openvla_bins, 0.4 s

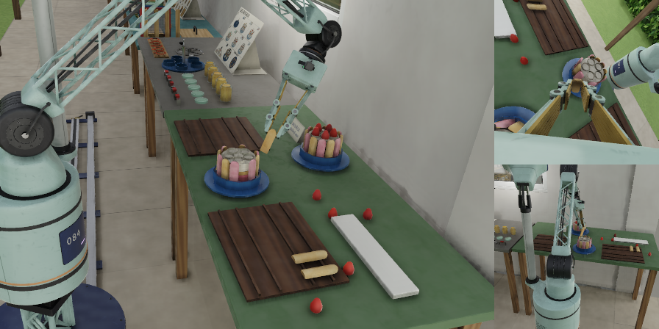R 86 -111 1469, -46 89 -8, -89 -45 8, 25. Base. Camera 743, 7 -88 -47

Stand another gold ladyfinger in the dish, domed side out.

114 126 131 107 165 123 31 128 128 128
